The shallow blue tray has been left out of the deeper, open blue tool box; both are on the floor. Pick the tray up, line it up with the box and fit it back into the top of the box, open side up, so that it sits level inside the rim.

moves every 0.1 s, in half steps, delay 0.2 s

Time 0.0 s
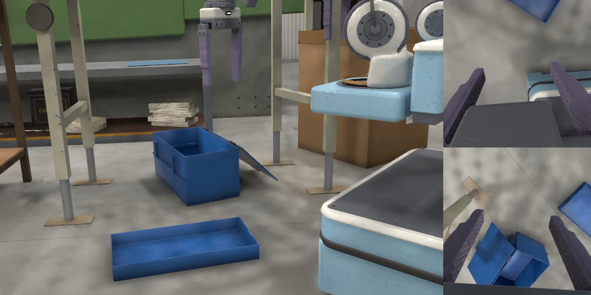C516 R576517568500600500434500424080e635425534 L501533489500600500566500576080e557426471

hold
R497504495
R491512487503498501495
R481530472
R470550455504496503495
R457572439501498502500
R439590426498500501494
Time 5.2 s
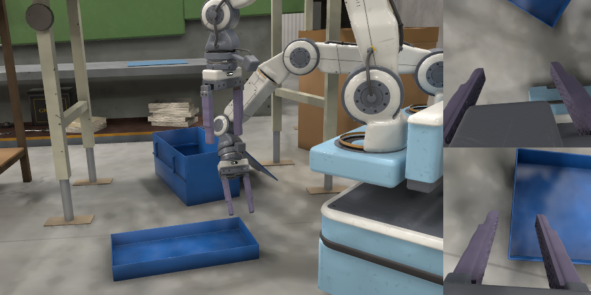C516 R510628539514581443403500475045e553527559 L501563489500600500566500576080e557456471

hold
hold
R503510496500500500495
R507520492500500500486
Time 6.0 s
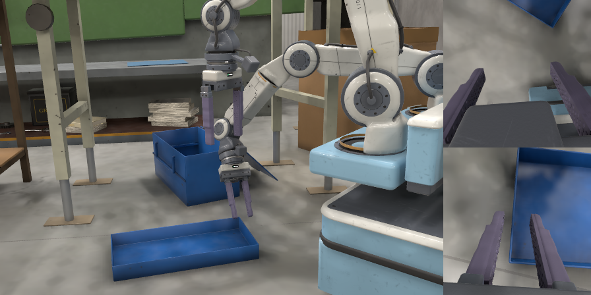C516 R511631537515581443403500475031e552529559 L501563489500600500566500576080e557456471

R503540494
R503530496
hold
hold
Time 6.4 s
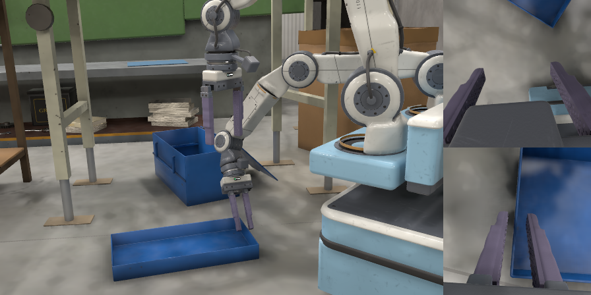C516 R512639535516581443403501474022e552535558 L501563489500600500566500576080e557456471

hold
R500502500500500500478
hold
hold
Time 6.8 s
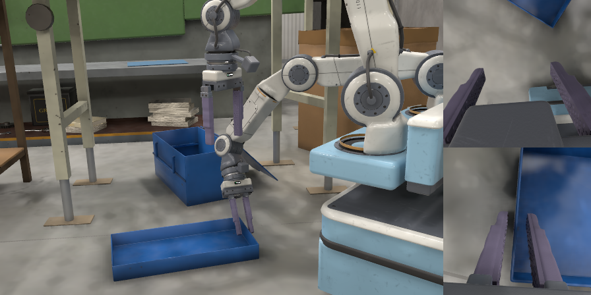C516 R512642535515581443403500474022e551537558 L501563489500600500566500576080e557456471

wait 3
R501498502
R499490503
R499480503
R498462501
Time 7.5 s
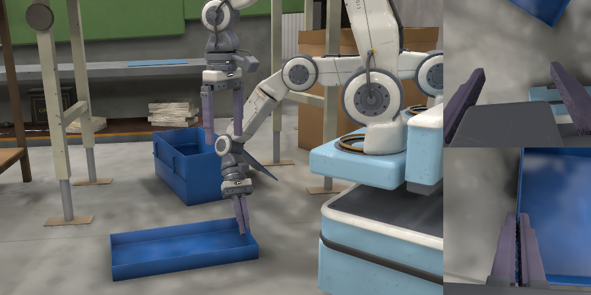C516 R512642535515581443403500475003e551537558 L501563489500600500566500576080e557456471

R496448502
R494446501
R496456500
R496472502
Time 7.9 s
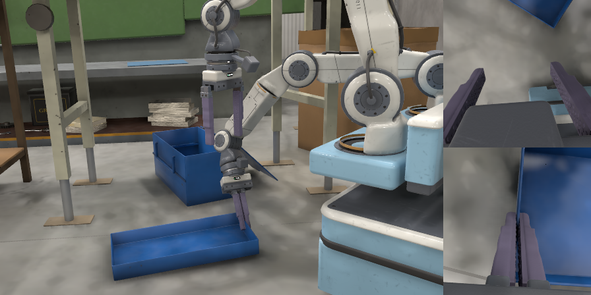C516 R513637535517581444403503475003e551533558 L501563489500600500566500576080e557456471

R498484501
R498492501497500506500
hold
hold
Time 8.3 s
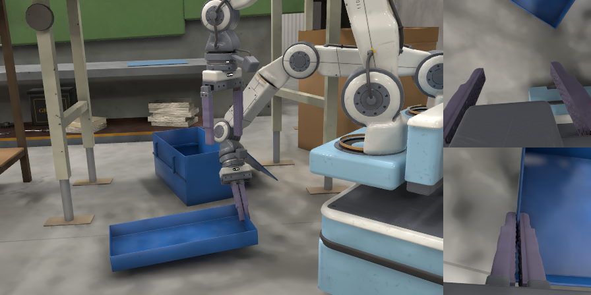C516 R512632536517581444403503474003e552528558 L501563489500600500566500576080e557456471

R498498501497500506500
hold
hold
hold
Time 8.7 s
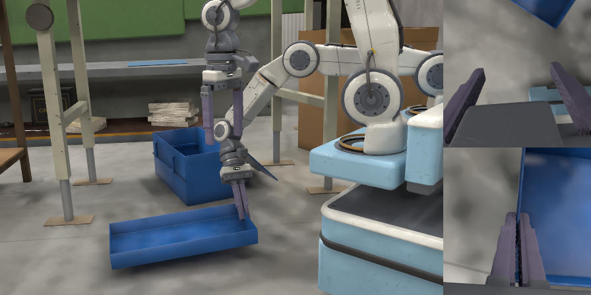C516 R512631536516581443403501474003e552528558 L501563489500600500566500576080e557456471

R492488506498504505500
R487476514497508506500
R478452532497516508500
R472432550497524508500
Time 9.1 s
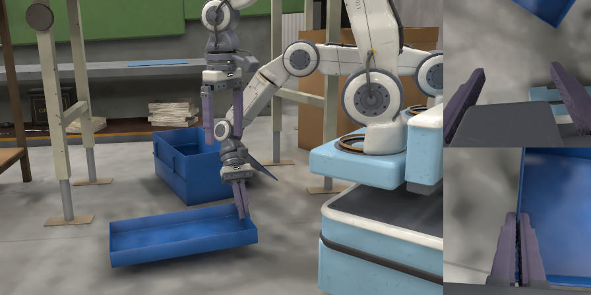C516 R512631536515581443403501475003e552527558 L501563489500600500566500576080e557456471

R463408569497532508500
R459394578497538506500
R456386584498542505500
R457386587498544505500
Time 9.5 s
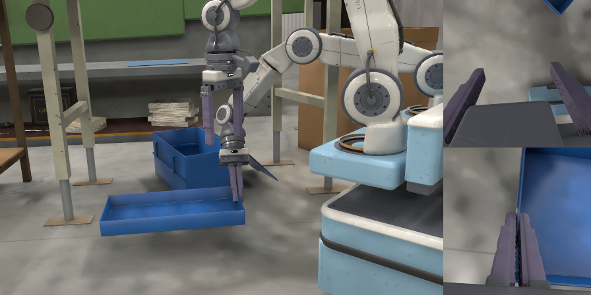C516 R507619545504581441400498490003e555520563 L501563489500600500566500576080e557456471

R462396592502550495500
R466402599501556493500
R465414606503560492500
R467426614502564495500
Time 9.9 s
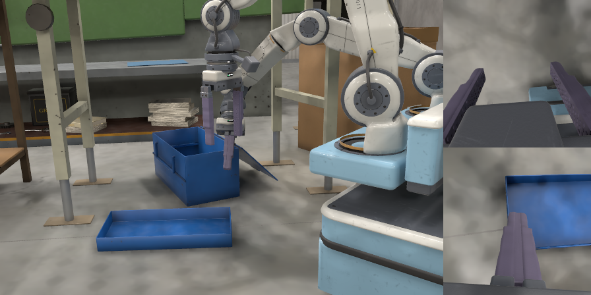C516 R501603558489581442401496513000e561508569 L501563489500600500566500576080e557456471

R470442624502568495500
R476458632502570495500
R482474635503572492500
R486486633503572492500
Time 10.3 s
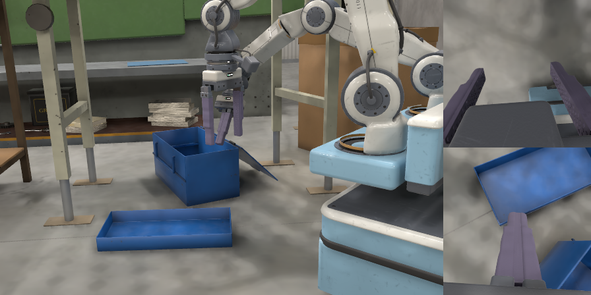C516 R495589579470582451415500552000e568502575 L501563489500600500566500576080e557456471

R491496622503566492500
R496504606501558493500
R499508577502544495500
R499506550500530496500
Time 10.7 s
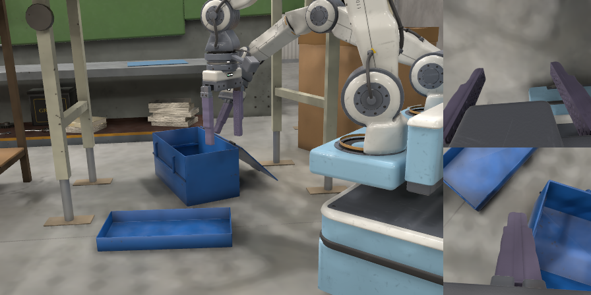C516 R493586601458584466442503581000e572501581 L501563489500600500566500576080e557456471

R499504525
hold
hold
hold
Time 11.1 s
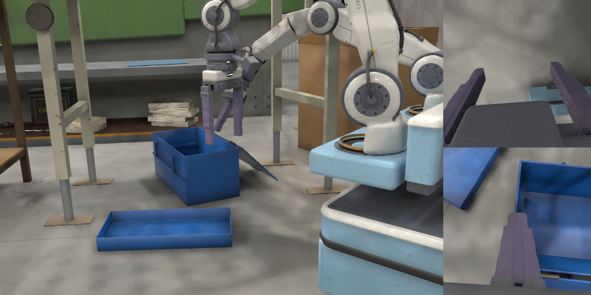C516 R493587609455585473456505590000e573502583 L501563489500600500566500576080e557456471

hold
R502508490500494500514
R503520476502486499500
R507542449501470497500
R509560421501454497513
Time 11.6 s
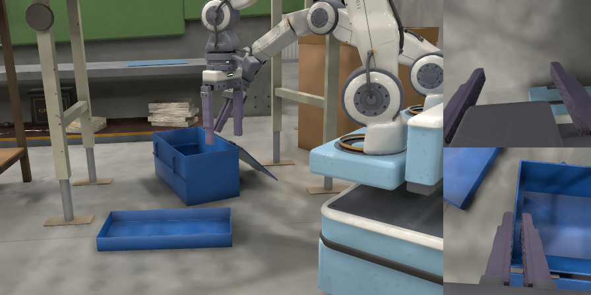C516 R493588609455585473455505589014e573503583 L501563489500600500566500576080e557456471

R514582396499438498500
R517596381499430498514
R519602375500424500500
R521602374499422503504
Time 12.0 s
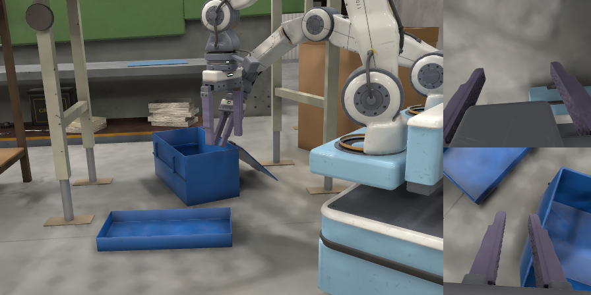C516 R494599595465586463433505574040e569507582 L501563489500600500566500576080e557456471

R524600377499422503500
R527598378498424505500
R525590388499430507500
R524580399497438508500
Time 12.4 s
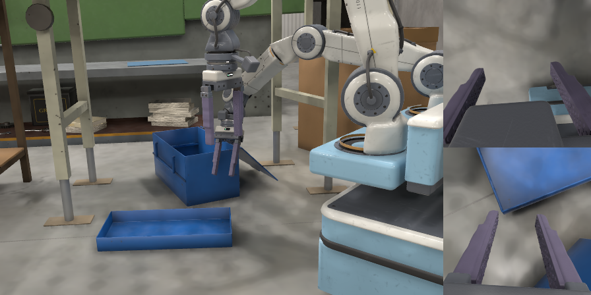C516 R498616574484586451407504537045e562518577 L501563489500600500566500576080e557456471

R517562424498452505500
R510544445497466504500
R505524470499482503500
hold
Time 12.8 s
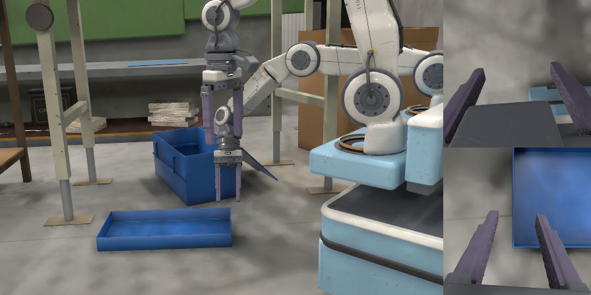C516 R501629558499585447400501504045e556529569 L501563489500600500566500576080e557456471

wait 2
R500500500
hold
R500508496500500500491
R499522489
